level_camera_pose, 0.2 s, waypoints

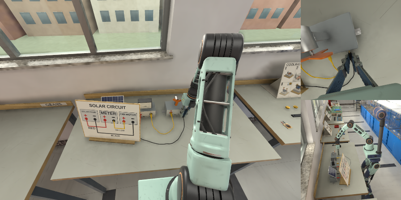R 238 673 526, -10 99 -1, 99 10 8, 10. Base. Camera 729, 0 71 71, 100 0 0
R559668381490599499599510508010 B500500500

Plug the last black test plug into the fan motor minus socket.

R559668385490599499599510508000
